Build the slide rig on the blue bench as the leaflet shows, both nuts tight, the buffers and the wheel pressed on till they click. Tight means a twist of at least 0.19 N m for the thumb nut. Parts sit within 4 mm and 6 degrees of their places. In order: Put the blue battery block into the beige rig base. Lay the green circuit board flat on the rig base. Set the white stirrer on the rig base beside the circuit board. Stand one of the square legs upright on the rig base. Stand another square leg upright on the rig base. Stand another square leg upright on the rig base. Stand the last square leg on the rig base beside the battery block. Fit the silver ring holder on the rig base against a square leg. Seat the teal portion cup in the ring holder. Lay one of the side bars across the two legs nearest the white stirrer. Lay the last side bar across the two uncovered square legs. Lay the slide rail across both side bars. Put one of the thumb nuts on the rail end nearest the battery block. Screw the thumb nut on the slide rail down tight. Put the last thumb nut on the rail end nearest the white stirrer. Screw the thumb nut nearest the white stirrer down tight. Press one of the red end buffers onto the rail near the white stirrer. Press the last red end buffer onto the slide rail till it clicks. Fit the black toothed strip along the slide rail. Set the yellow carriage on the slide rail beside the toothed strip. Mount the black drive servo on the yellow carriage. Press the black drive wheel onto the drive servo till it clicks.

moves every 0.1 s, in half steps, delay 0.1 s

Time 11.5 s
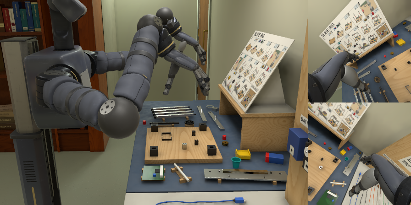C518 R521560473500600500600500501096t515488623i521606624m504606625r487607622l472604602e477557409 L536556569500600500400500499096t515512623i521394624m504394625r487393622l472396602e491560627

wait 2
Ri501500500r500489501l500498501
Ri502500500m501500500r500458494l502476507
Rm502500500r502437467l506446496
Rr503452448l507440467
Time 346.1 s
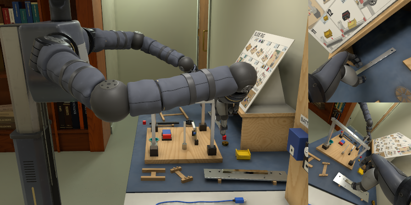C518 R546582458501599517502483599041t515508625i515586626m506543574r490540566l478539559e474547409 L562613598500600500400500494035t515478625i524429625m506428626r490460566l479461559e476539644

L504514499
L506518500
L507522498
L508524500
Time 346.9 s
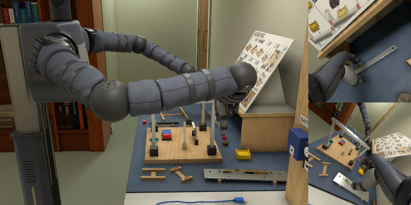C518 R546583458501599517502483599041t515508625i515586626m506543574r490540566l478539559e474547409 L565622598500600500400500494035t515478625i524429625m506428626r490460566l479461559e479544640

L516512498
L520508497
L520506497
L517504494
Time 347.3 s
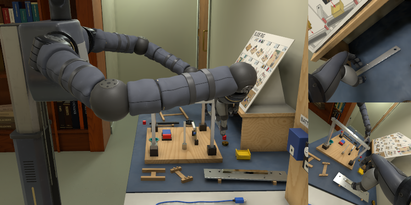C518 R546583458501599517502483599041t515508625i515586626m506543574r490540566l478539559e474547409 L569624598500600500400500494035t515478625i524429625m506428626r490460566l479461559e481545637

L513504487
L505502480
L501500476
L500502480
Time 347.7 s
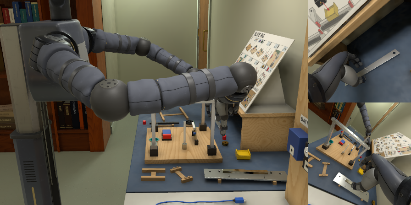C518 R546583458500599517502483599041t515508625i515586626m506543574r490540566l478539559e474547409 L571625594500600500400500494035t515478625i524429625m506428626r490460566l479461559e484546634

L501504484
L503502489
L501500493
hold
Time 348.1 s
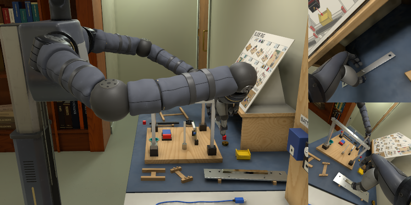C518 R546583458500599517502483599041t515508625i515585626m506543574r490540566l478539559e474547409 L571625591500600500400500494035t515478625i524429625m506428626r490460566l479461559e485547632

hold
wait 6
L499504499
L499508499
L499512499
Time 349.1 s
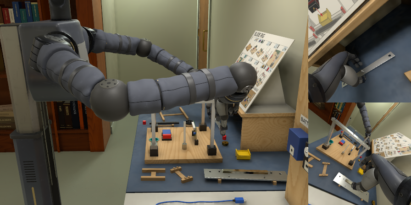C518 R546583458501599517502483599041t515508625i515586626m506543574r490540566l478539559e474547409 L571626591500600500400500494035t515478625i524429625m506428626r490460566l479461559e485547632

L499512499
L497512497
L499510496
L500508497
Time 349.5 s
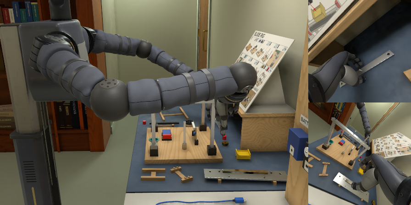C518 R546583458500599517502483599041t515508625i515586626m506543574r490540566l478539559e474547409 L571629590500600500400500494035t515478625i524429625m506428626r490460566l479461559e485549631

L501506501
hold
L500500500
hold
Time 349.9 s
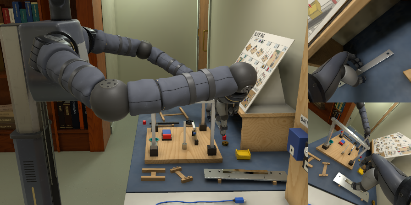C518 R546583458500599517502483599041t515508625i515586626m506543574r490540566l478539559e474547409 L571630590500600500400500494035t515478625i524429625m506428626r490460566l479461559e485549631

hold
Lt500495500i500505500m500506500
hold
Lt500495500i500505500m500506500
Lt500495500i500505500m500506500
Lt500495500i500505500m500506500
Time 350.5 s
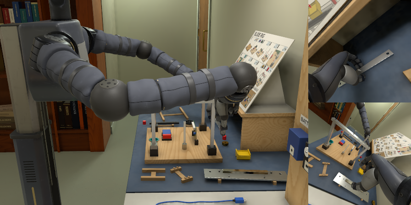C518 R546583458501599517502483599041t515508625i515585626m506543574r490540566l478539559e474547409 L571630590500600500400500494022t515472625i524435625m506436626r490460566l479461559e485549631

Lt500495500i500505500m500506500
Lt500499500i500505500m500501499
L499498501t500495498i500502499m500503498
L499494501t501488496i499504498m500506497r500500498l500500498
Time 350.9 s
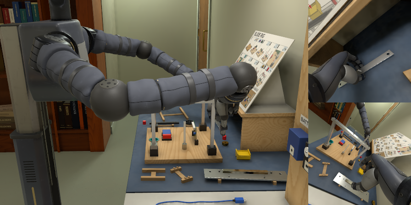C518 R546583458500599517502483599041t515508625i515586626m506543574r490540566l478539559e474547409 L571629590500600500400500494017t515471625i524439626m506439626r490460566l479461559e485549631

L500486503t501482494i498506497m500508496r500500497e499486504
L497478506t501482494i498508497m500509496r500500497l501500497
L490478507t501483495r500500497
L482486510r500500497l501499498
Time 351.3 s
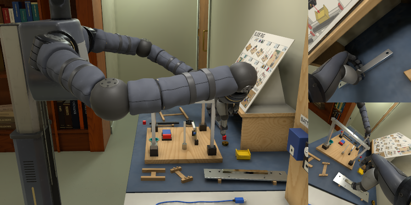C518 R546583458500599517502483599041t515508625i515585626m506543574r490540566l478539559e474546409 L570626591500600500400500494015t515469624i523439625m507439625r490460563l479461556e484546633

L478488512i499508498m499509497r500500497l500499498
L476488510r500500497l500500498
L477486509r500499497l500500498
L480486509
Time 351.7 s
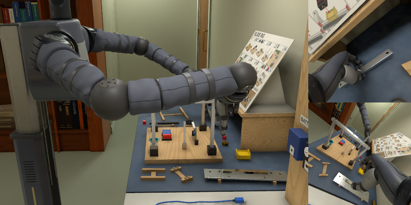C518 R546583459500599517502483599041t515508625i515586626m506543574r490540566l478539559e474546409 L565623594500600500400500494015t515469624i523439625m506439626r490460559l479460554e481545638

L483484509r500499498l500499498
L487480510
L490478510
L489478509r500499499l500499499
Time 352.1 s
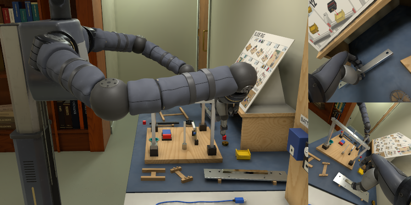C518 R546583458500599517502483599041t515508625i515586626m506543574r490540566l478539559e474546409 L562619596500600500400500494015t515469624i523439625m506439626r490459557l479459552e478543641

L487478507
L489480509
L493484507r499499499
L496490504
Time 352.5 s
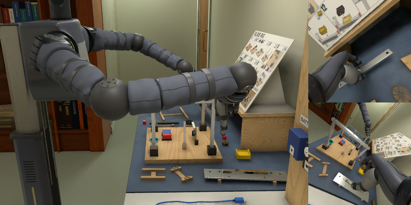C518 R546583459500599517502483599041t515508625i515585626m506543574r490540566l478539559e474546409 L560615597500600500400500494015t515469624i523439625m506439626r490458556l478458551e475541644

L497494503
hold
hold
hold
L497488503e499488504
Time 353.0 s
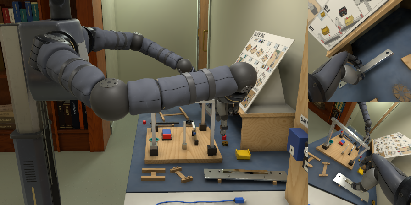C518 R546583458500599517502483599041t515508625i515586626m506543574r490540566l478539559e474546409 L560615598500600500400500494015t515469624i523439625m506439626r490457556l478458551e475540644

L492474506e493480510
L489456509
L486444512
L485442510
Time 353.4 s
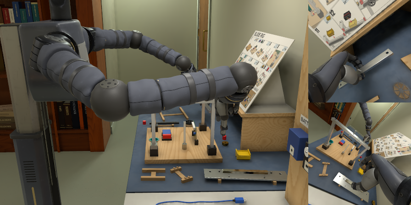C518 R547582458500599517502483599041t515508625i515586626m506543574r490540566l478539559e474547409 L558608599500600500400500494015t515469624i523439625m506439626r490457556l478458551e472536648

L485442507
L485442507
L483440509
L482440507499504501500
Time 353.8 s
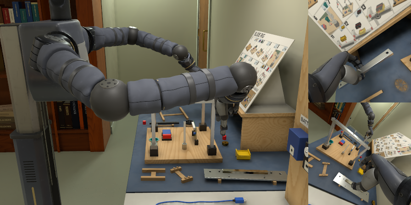C518 R546583458500599517502483599041t515508625i515586626m506543574r490540566l478539559e474547409 L555595601500600500400500494015t515469624i523439625m506439626r490457556l478458551e468531651

L482444505499508501500e479474513
L480448497500516500500
L480452489500522500500
L480454486500526500500
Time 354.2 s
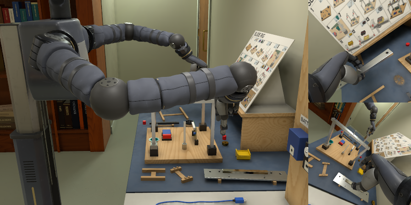C518 R546582459501599517502483599041t515508625i515586626m506543574r490540566l478539559e474546409 L550583601500600500400500503015t515469624i523439625m506439626r490457556l478458551e463527654

L481450488500528500500
L483450489500526500500
L484448487500526500500
L483456486499526501500
